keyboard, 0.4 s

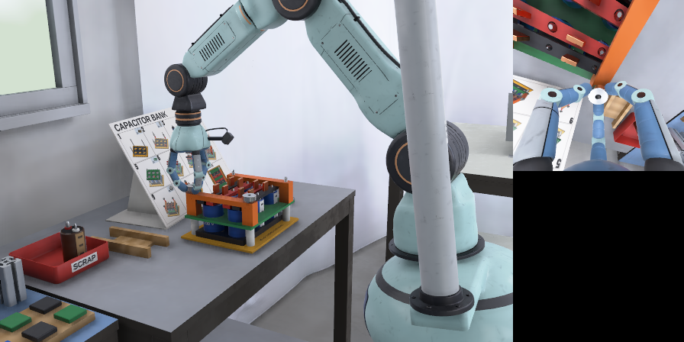R -160 362 1212, 0 100 0, -57 0 -82, 23, tips 0 -20 146, 17 9 146, -16 9 146. Base. Camera 493, -1 26 97, 100 2 0

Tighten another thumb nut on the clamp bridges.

> e51 x15
